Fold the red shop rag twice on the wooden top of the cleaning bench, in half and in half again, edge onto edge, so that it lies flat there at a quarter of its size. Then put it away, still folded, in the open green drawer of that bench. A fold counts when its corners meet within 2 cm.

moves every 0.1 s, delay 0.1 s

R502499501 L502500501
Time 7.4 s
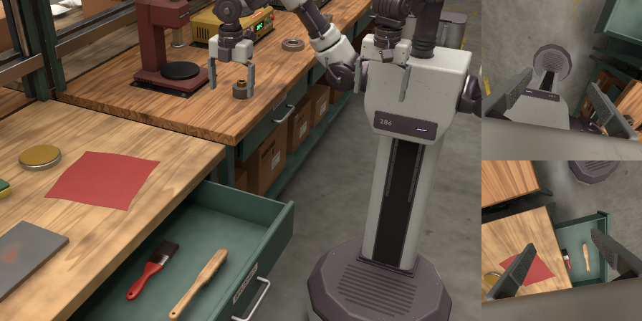C533 R493661582500600500589500455104e528592632 L587652557500600500411500545104e655581553

R502502501 L502502500
R501509500e499510499 L502509500e498510499
R501518500e499519498 L501518500e498519500
R501523500e500525498 L501524501e498525501
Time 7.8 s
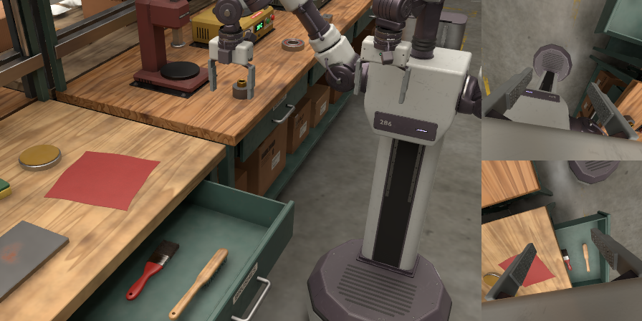C533 R493664582500600500589500455104e528595633 L587655557500600500411500545104e655584553

R501522500e500524498 L501523501e499524502
R502516501e501519498 L502517501e499520502
R502508501 Le499511502
hold
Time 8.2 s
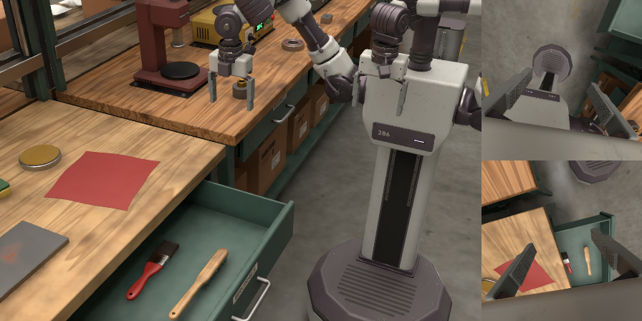C533 R493671582500600500589500455104e528602632 L587662557500600500411500545104e655592554

hold
hold
hold
R500500500498499501500
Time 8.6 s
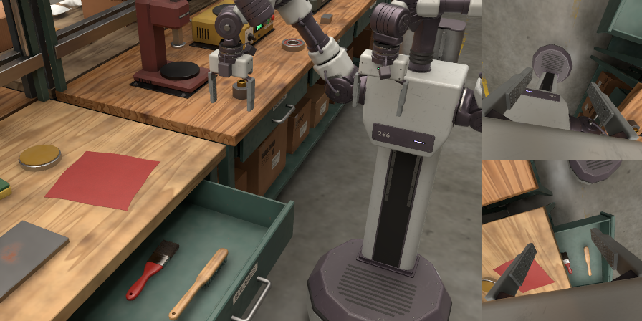C533 R493671582500600500589500455104e528602632 L587662557500600500411500545104e655591554

R493503500490494508500e496508534
R485507498482487514496e490519558
R475511495486479515500
R466515491497473513492
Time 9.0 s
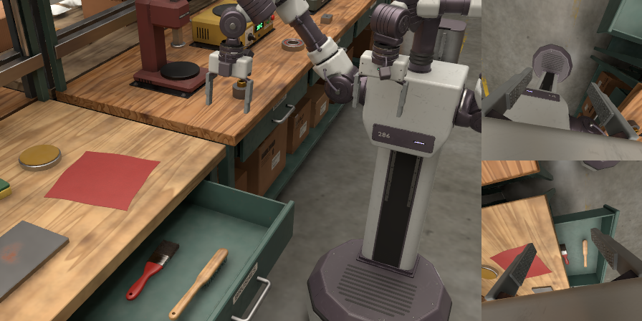C533 R487674581488598484595506468100e525607647 L587662558500600500411500545104e655592554

R455520485509467512500
R447524482515462513496e484504452
R440527482519458513500e480511442
R436529485521455512495e478519437
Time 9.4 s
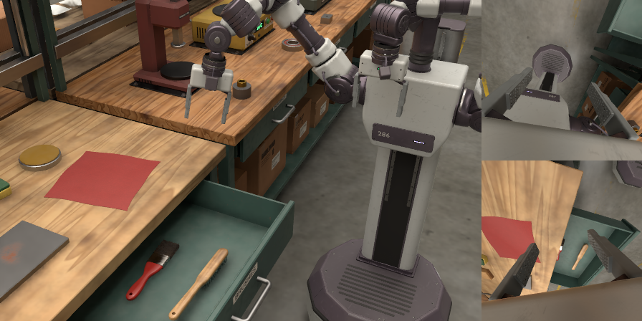C533 R471681576481598490597520509092e522608637 L587662556500600500411500545104e655592554

R433529485523454511500e479526431
R434528484524455510496e481534432
R437528484523457509500e482540435
R443526485522461508500e487542443
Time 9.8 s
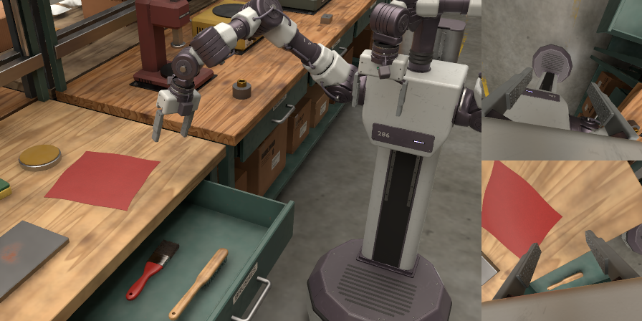C533 R445692570470595505571519567084e514616612 L587662557500600500411500546104e655591554

R451522488518466507500e489540454 L502500500
R459517489515472506497e491541464
R469512493511479505500e491537474
R478509494507484504500e492531481
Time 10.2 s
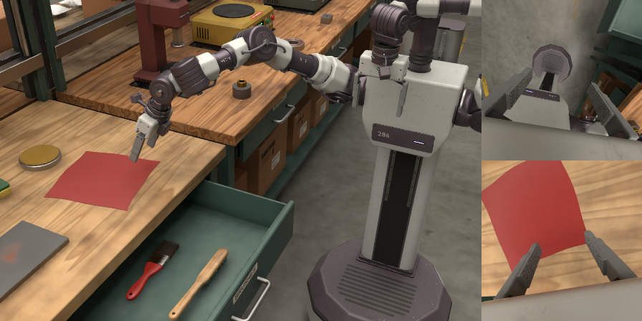C533 R426702566459591512533503594081e508635591 L587662557500600500411500545104e655591553

R489504497504491503500e495520490
R497501499e498511494
Re500504496
hold
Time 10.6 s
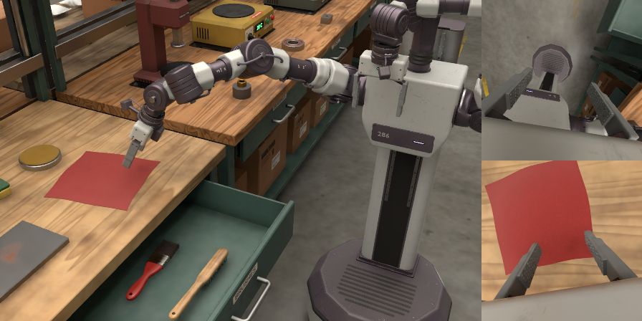C533 R422703565456589512525500597081e507639590 L587662557500600500411500545104e655592554

hold
R500512500
R499523499
R499529500
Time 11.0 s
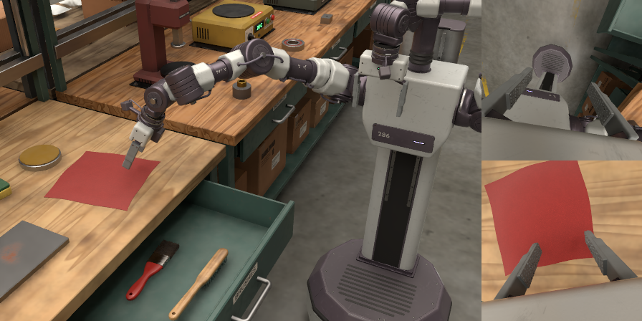C533 R422707564456589512525500597081e506641590 L587662557500600500411500545104e655592554

R500523500
R501518500
R502513500
R502509501
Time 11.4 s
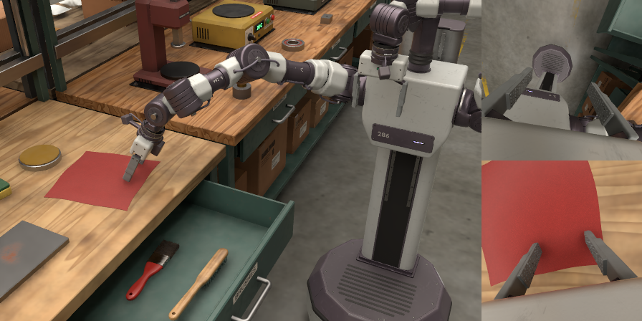C533 R421714564456589512526500597080e505643591 L587662557500600500411500545104e655592554

R502511501
hold
hold
R508507503
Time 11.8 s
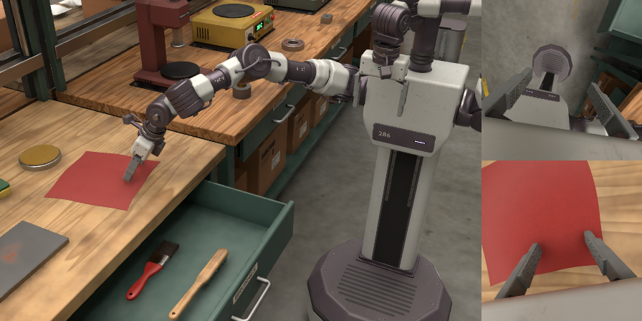C533 R421714564454588512525500597080e505643591 L588662557500600500411500545104e654592554

R515503507499501498500
R526502511499503498500
R535502516499505498500
R545502519499506498500
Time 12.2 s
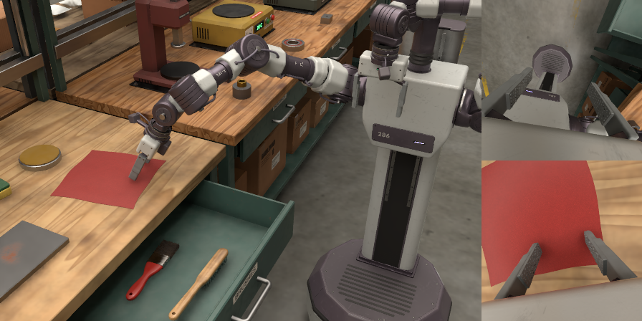C533 R429714567455589513528500596080e504637599 L587662557500600500411500545104e655592554

R552502522500507499500
R557502523500507499500
R559502525500508499500e504481529
R558502525499508498500e509477522
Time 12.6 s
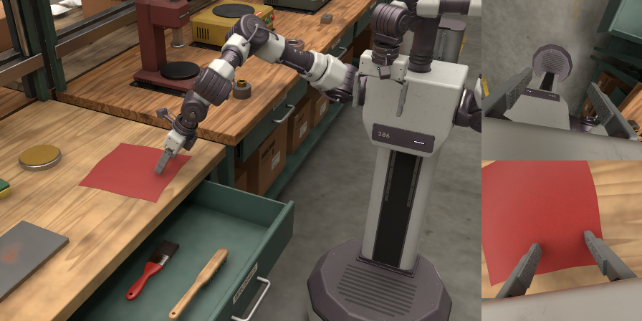C533 R446714573456589516535500594080e504631609 L587662557500600500411500545104e655592554

R554502524500508498500e510480517
R546502520500507499500e507486513
R537502516500505499500e506490508
R526502512500504499500e507490504
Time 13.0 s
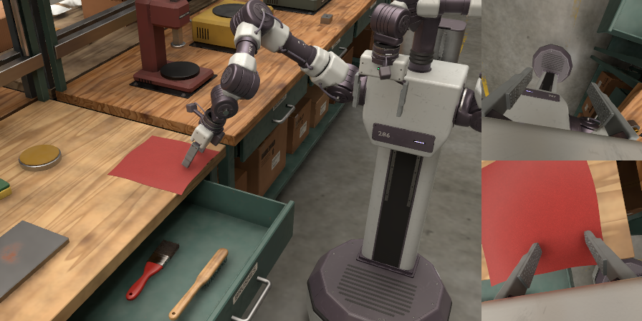C533 R466714581458589520543501590080e509622618 L587662557500600500411500545104e655591553

R518501508e507492501
R510497505e505494501
R506493502500500499497
R504485502504494499500
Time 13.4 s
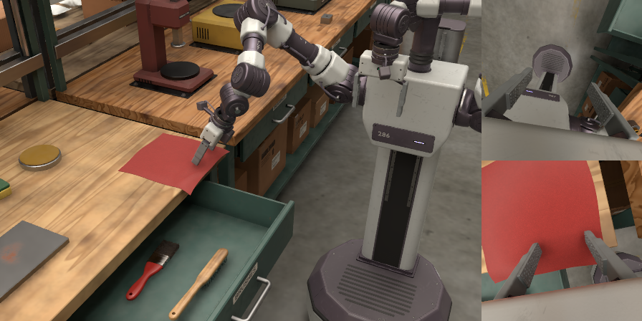C533 R470713583459589521545500589079e511619619 L587662557500600500411500545104e655592554

R506480502508485500495
R509478501514474501500
R512480501518466502496
R514485501522458503500
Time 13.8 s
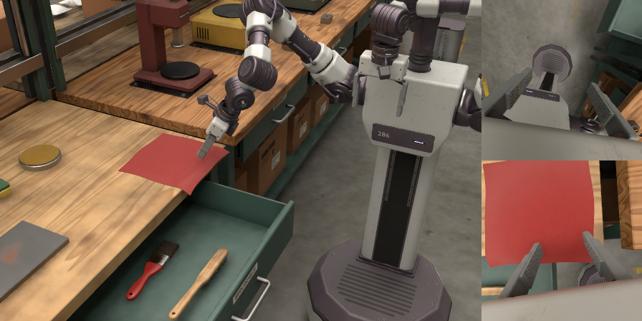C533 R473706584452585521517485597070e516613618 L587662557500600500411500545104e655592554

R516491501525453503496
R517495500528450504500
R517497500529452504500e508494492
R515499499528458504500e501501491
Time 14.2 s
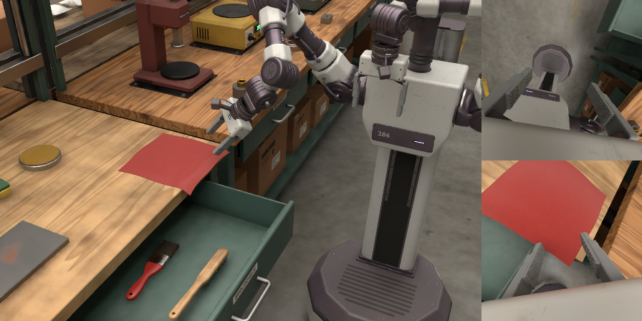C533 R479703583437576515460452578066e521608616 L587662557500600500411500545104e655592554

R512501499526466503496e495506489
R508503500523473502500e494509485
R506504500520479502500e493509484
R505503500513487501500e495507488
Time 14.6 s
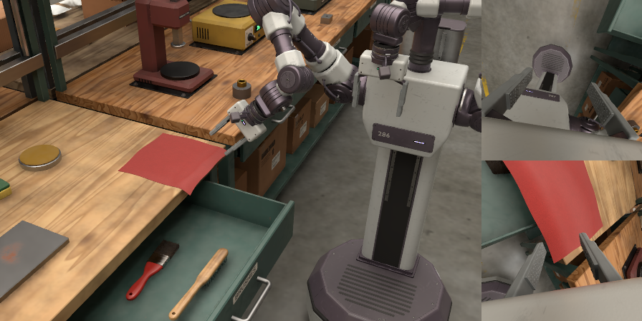C533 R482704583430570511438432539062e520611611 L587662557500600500411500545104e654591554

Re497505494
hold
hold
hold
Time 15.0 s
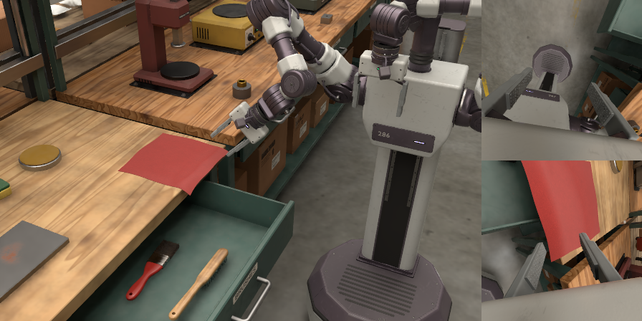C533 R483705583429569511436430532062e519612610 L587662557500600500411500545104e655592554

R501499501
hold
R502498501
hold
R502498501
hold
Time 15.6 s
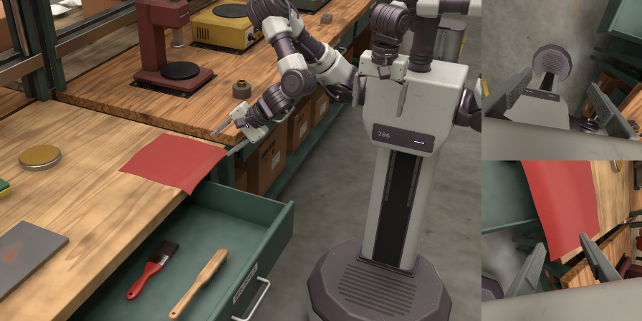C533 R483705583429569511437430532062e519611610 L587662557500600500411500545104e655592554

hold
R501512501
R500523501
R499527502
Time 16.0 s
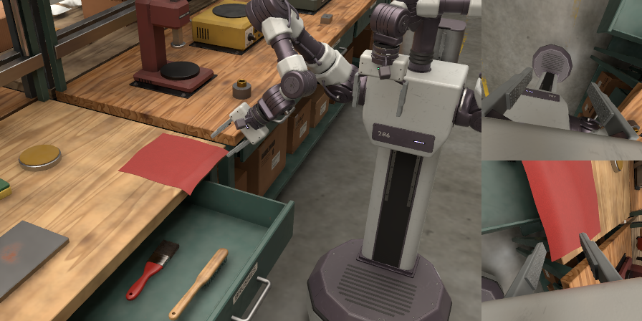C533 R483709583429569511437430532062e518614607 L587662557500600500411500545104e655592554

R496521503
R492514506e493510496
R488508508e495505503
R486503508e494503510
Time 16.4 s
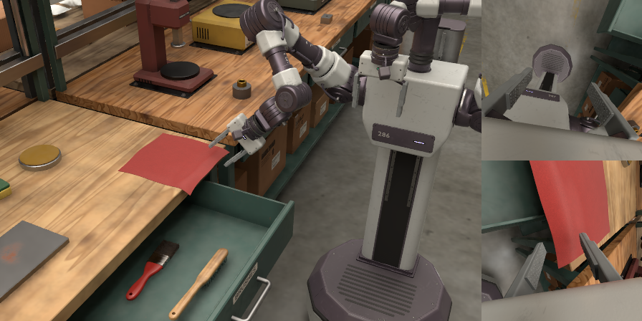C533 R479715585429569512437430532062e515617605 L587662557500600500411500545104e655591554

R487501508
R491500505
R497500503
hold
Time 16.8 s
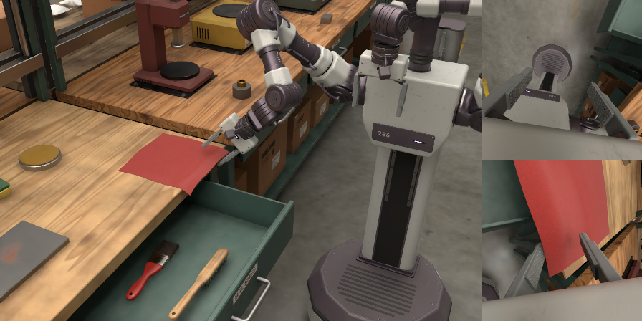C533 R475716587429570511436430532062e513619609 L587662557500600500411500545104e655591553

R502499500500500501495
hold
hold
hold
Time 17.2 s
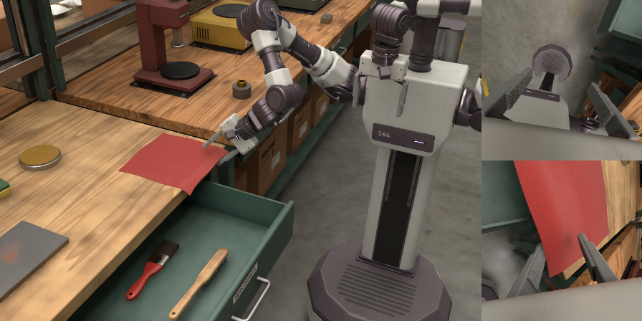C533 R475716587429569511437429532057e513619609 L587662557500600500411500545104e655591553

R501499501500500500487
R501498500
hold
hold
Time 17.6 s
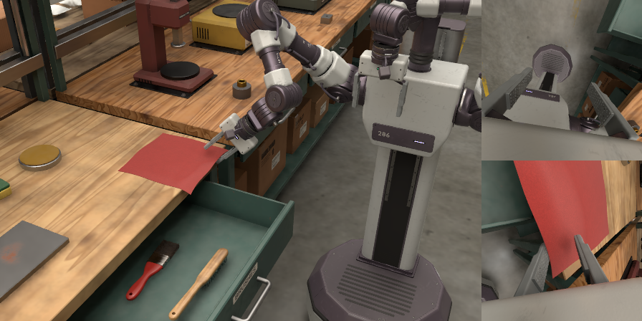C533 R475716587429569511437430532044e513619609 L587662557500600500411500545104e655591553

R502499500500500500480
R503498499
R504497498500500500461
R506496497
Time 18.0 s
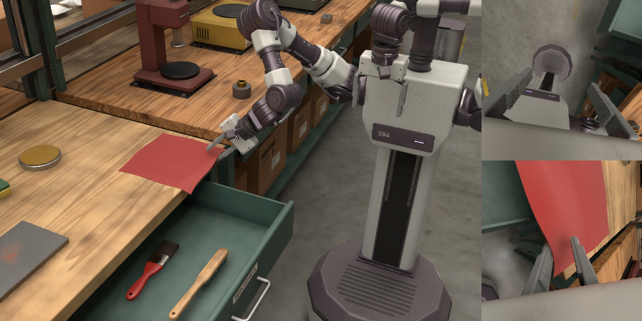C533 R476716587429569511437430532028e513618609 L587662557500600500411500545104e655591553

R507495496
R506496498
hold
hold
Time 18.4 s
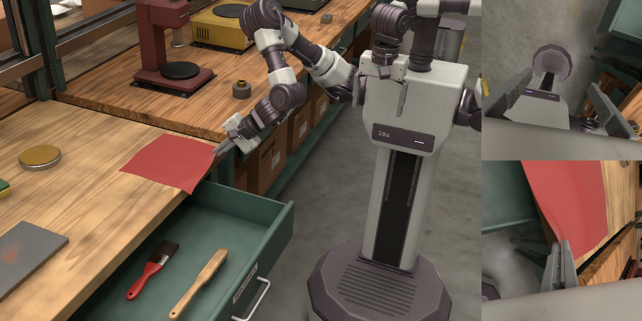C533 R477715585429569511437430532002e515617607 L587662557500600500411500545104e655591553

hold
hold
R502499500
R501498500499500499500
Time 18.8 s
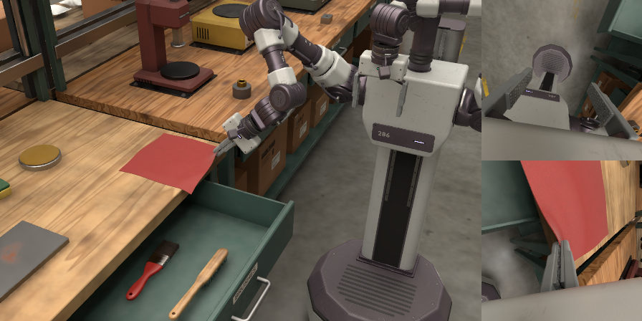C533 R477715585429569511437430532002e515617607 L587662557500600500411500545104e655591553

R501498501498500496500
R500498501496500492500
R500498501495500489500
R500497502494500488500
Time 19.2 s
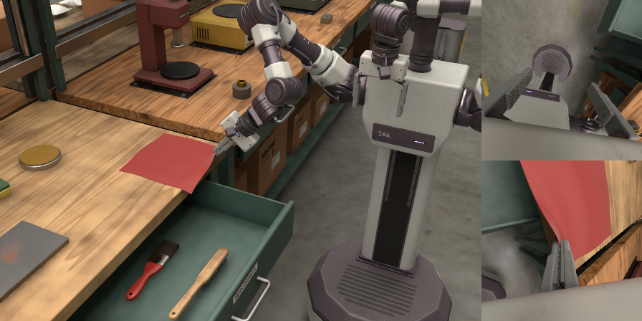C533 R477715585435576508431437535002e512617618 L587662557500600500411500545104e655591553

R500497502493500487500e495503546
R500496501492500485500
R500496500491500482500e495511550
R500496500490500479500
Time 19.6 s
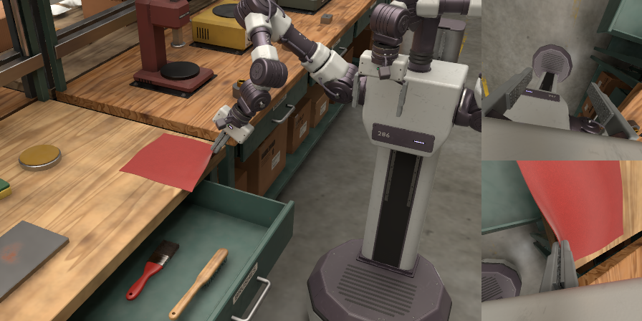C533 R477714586451587500420455540002e510620636 L587662557500600500411500545104e655591553

R500496501488500477500
R500495501488500477500
R499494501488500477500
R497491502490500479500
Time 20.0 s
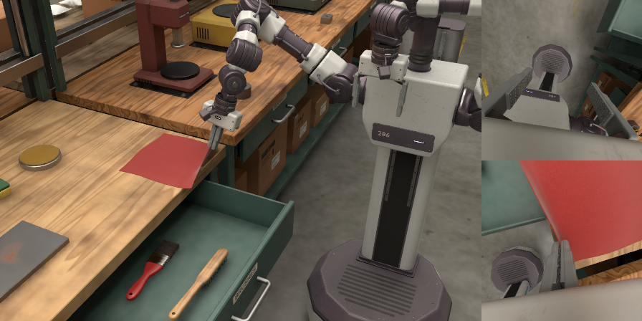C533 R476712586479597486411487545002e507630653 L587662557500600500411500545104e655591553

R494489504491500480500
R491486506492500483500
R487484507493500487500e502497500
R483482509496501492500e506487494
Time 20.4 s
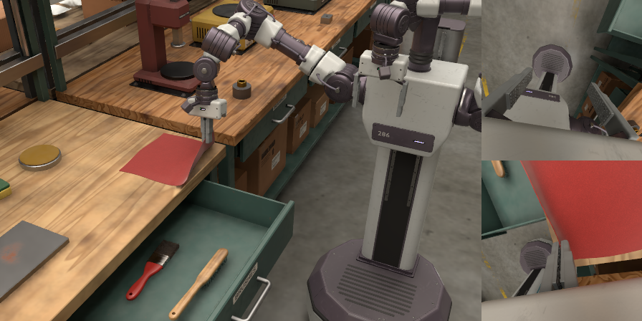C533 R472708588502597474411513545002e507633657 L587662557500600500411500545104e655591553

R478479512499501499500
R475480514502500503500
R472483515503500506500
R469490517504500507500
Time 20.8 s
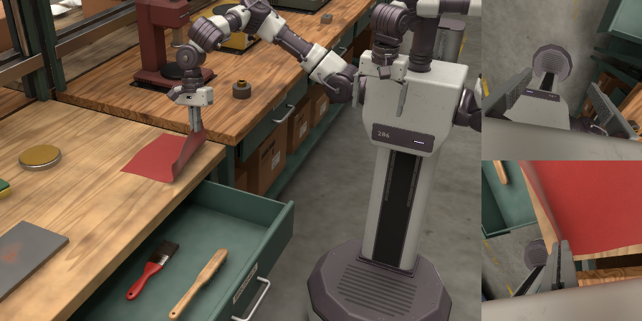C533 R463701593501597475412512545002e509627652 L587662557500600500411500545104e655592553

R467496517503500507500
R467502518503500507500
R467505517503500507500
R470509517503500506500
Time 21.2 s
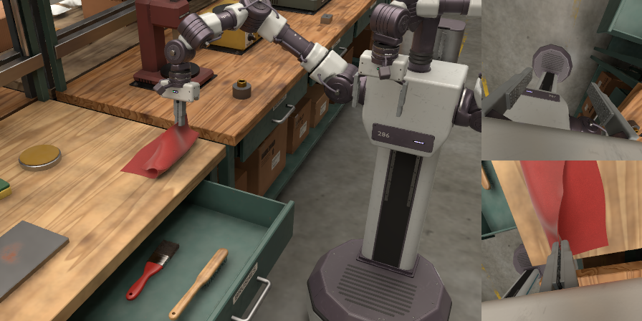C533 R452701598494597478411504545002e509625649 L587662557500600500411500545104e655592553

R472511515502500505500
R476515513501500504500
R481516510501500503500
R488516507
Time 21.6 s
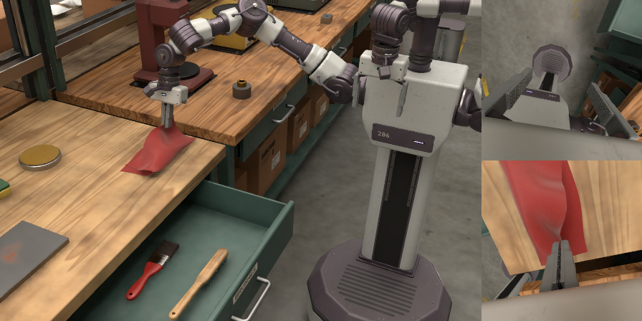C533 R441706604489597481411498545002e506628646 L587662557500600500411500545104e655592553

R495515504
R501513501
R504512499500500501500
R505509499
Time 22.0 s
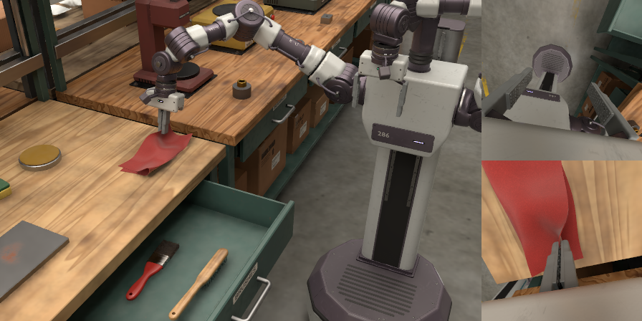C533 R439712605488597482411497545002e504632646 L587662557500600500411500545104e655592553

hold
R502500500
hold
hold
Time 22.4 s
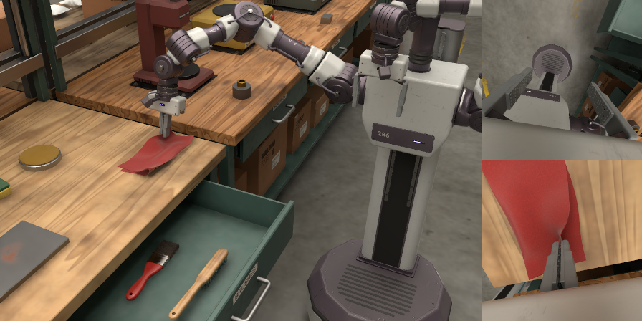C533 R439714605487597481411497545002e504633647 L587662557500600500411500545104e655592553

R500498502500500500512
R498497503500500501521
R494497505501500502500
R491496507502500504519
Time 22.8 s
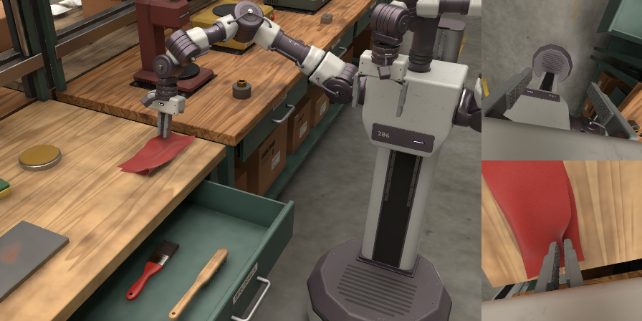C533 R438713605486597482411496545019e504633647 L587662557500600500411500545104e655592553

R489496508503500505500
R491494506503499507509
R496488502505492507500
R502480498507483507511
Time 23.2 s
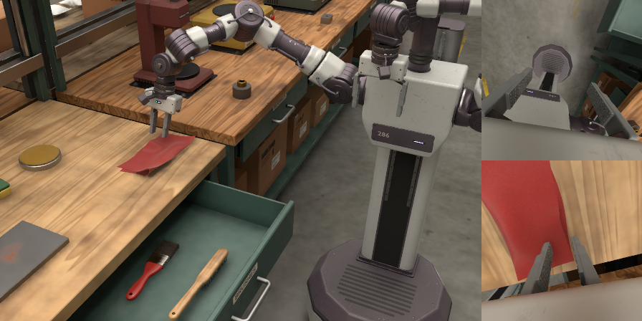C533 R434711608480597486410487542037e505631646 L587662557500600500411500545104e655592553

R506474493511471507500
R509473489514463506517
R510478484518458504500
R511485479520456502529e509481454
